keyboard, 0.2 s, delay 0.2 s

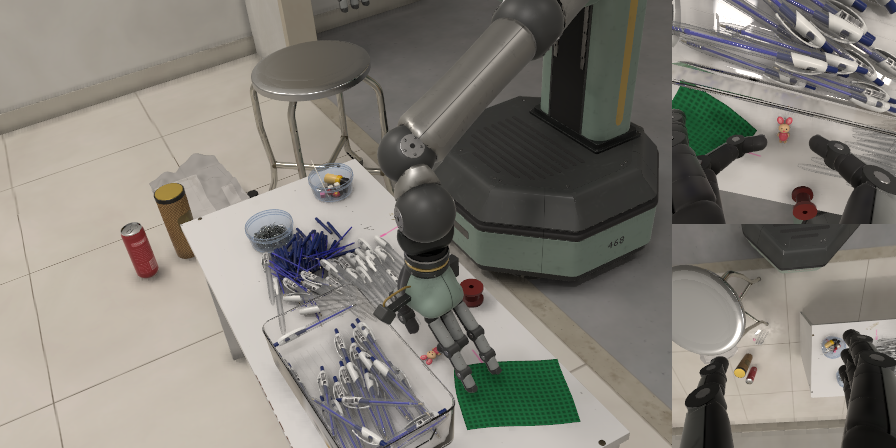R -63 487 1389, 0 100 0, 43 0 -91, 126, tips 0 -75 145, 23 74 147, 0 74 147, -23 74 147. L 31 774 700, -3 100 -3, -61 0 79, 44, tips 0 36 135, 23 -102 129, 0 -25 131, -23 -103 129. Camera 1209, -8 61 79, 99 14 0

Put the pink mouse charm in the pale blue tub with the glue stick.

L> a1 f5 x14 thumb 0 -3 0
